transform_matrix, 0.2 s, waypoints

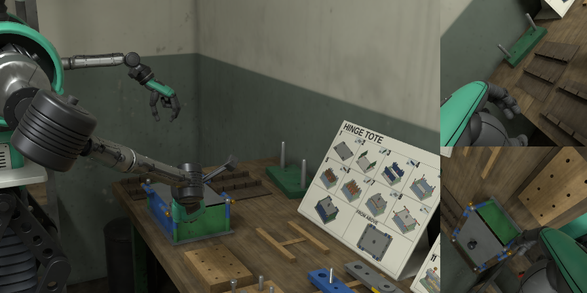R 351 -192 187, 0 100 -3, 34 -3 -94, 72, tips 15 3 125, 24 91 126, 7 90 125, -10 40 65, -21 39 59. L 515 410 203, 0 0 -100, -91 42 0, 31, tips 15 -24 124, 23 -70 125, 6 -70 125, -10 -40 66, -21 -39 60. Base. Camera -39 -1276 664, 39 87 -31, 91 -41 0
right matrix: 0.939 0.343 0.001 0.351 0.010 -0.029 1.000 -0.192 0.342 -0.939 -0.030 0.187; gripper: 0.072; thumb: 0.015 0.003 0.125; index: 0.024 0.091 0.126; middle: 0.007 0.090 0.125; ring: -0.010 0.040 0.065; little: -0.021 0.039 0.059
left matrix: -0.417 -0.909 -0.001 0.515 -0.909 0.417 0.005 0.410 -0.004 0.003 -1.000 0.203; gripper: 0.031; thumb: 0.015 -0.024 0.124; index: 0.023 -0.070 0.125; middle: 0.006 -0.070 0.125; ring: -0.010 -0.040 0.066; little: -0.021 -0.039 0.060
base: 0.000 0.000 0.000

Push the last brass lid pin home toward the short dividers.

right matrix: 0.939 0.344 -0.001 0.351 0.010 -0.024 1.000 -0.200 0.344 -0.939 -0.026 0.192; gripper: 0.073; index: 0.024 0.091 0.125; middle: 0.007 0.091 0.125; ring: -0.010 0.040 0.066; little: -0.021 0.040 0.058
left gripper: 0.030; middle: 0.006 -0.069 0.125; ring: -0.010 -0.041 0.066
